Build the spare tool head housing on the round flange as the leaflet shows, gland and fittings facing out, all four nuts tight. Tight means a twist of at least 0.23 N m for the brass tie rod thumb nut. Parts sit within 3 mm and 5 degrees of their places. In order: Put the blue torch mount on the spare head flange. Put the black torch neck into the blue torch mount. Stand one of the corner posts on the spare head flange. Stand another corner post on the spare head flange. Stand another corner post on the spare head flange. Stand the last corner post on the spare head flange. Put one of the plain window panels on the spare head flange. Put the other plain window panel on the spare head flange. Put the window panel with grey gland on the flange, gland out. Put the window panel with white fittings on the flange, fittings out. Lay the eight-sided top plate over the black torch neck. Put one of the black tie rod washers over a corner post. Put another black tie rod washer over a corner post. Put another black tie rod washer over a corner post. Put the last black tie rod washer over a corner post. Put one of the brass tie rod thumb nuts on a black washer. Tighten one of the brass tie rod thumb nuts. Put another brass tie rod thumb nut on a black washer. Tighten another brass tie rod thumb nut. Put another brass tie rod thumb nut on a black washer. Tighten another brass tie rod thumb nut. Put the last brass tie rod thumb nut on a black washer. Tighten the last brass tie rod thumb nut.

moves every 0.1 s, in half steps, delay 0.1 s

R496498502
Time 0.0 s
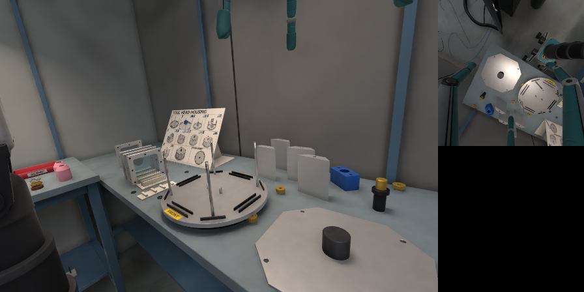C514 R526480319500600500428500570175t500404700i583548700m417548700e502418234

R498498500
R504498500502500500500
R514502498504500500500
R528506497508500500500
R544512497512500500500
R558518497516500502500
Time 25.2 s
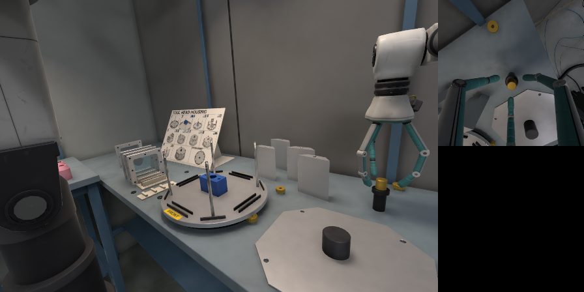C514 R595559366499600500475500403058t500466699i531518700m469518700e554478286

Rt500504500i497498500m504498500
Rt500509499i488493498m512493498
Rt500495502i507504502m493504502
R498496500
Ri507504502
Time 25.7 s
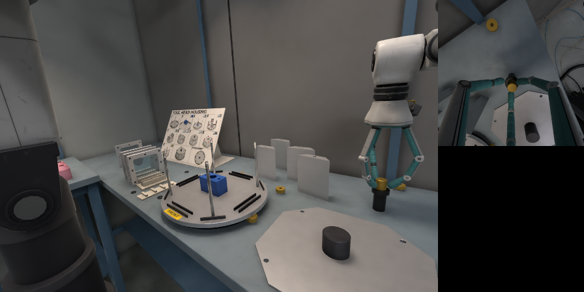C514 R595561366499600500475500403031t500476698i518510698m482510698e554479286

hold
hold
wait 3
Rt500506500i496497500m504498500
hold
Rt500506500i495498500m504498500
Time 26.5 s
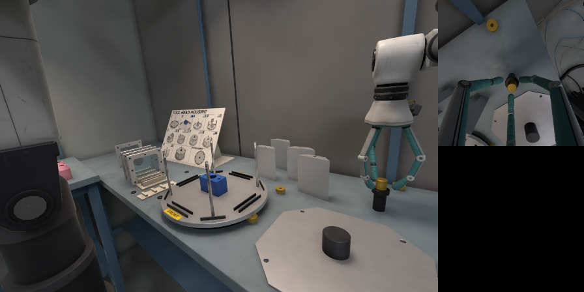C514 R595561366499600500475500403039t500475700i523513700m477514699e554479286

Rt500506500i495498500m504498500
Rt500505500i495498500m504498500
Rt500506500i496497500m503498500
Rt500505500i496497500m503498500
Rt500506500i496497500m503498500
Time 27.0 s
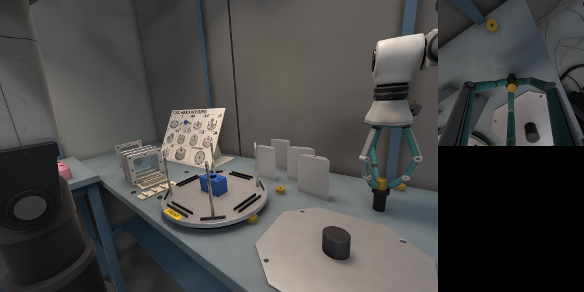C514 R595561366499600500475500403023t500484700i516509700m483510699e554479286

Rt500506500i499500500m503498501
Rt500500499m503498501
R496496500t500499499m504497500
Rt500507498i492494497m506496497
Rt500516495i483490493m513493494
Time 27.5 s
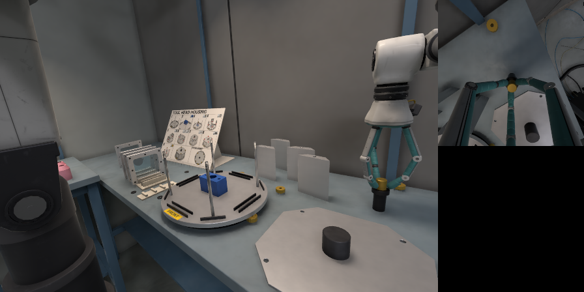C514 R595561366499600500475500403018t500487699i515509700m486508700e554479286

Rt500518494i480488492m517491493
Rm517489493
Rt500515495i481487492
hold
R498492500
R498484500
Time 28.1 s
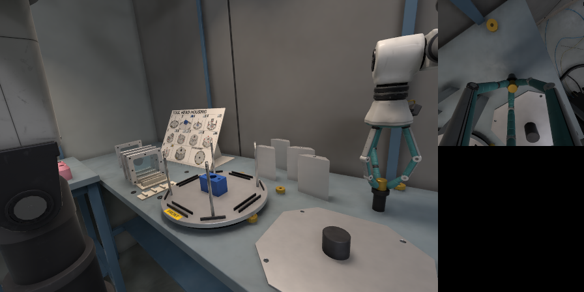C514 R595561366499600500475500403016t500489699i514509699m487508699e554479286

R490470500500498498500
R476456502
R448440507500490500500
R416422510500480500500i480486491m519488492
R382412516500468500500t500518494i477484490m521487491
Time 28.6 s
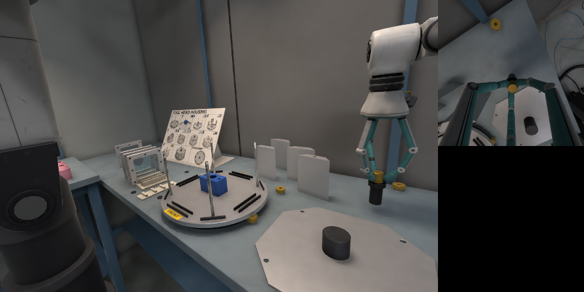C514 R591555366500600500478500403016t500489699i514509699m487508699e554477285

R358410517500458500500t500520492i475483488m524486489
R340420521498452502500t500521492i473482488m525485489
R333432525498448502500m525485488
R327444530498446502500
R325454534498446502500
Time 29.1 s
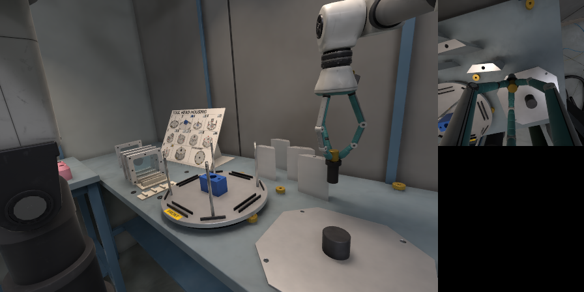C514 R564540370500600500506500400015t500490699i514509699m487508699e555473281

R323464538498446502500
R321472542498448502500
R323482548500448502500
R325490552500448502500
R327500558500446500500
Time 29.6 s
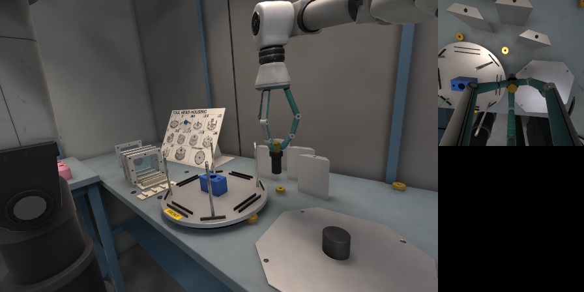C514 R527534380500600500544500410015t500489699i514509699m487508699e554475297

R329508564500446500500
R335518569500450502500
R345522569500460502500e457516627
R371524561500472502500e464496607
R403518546e472484581
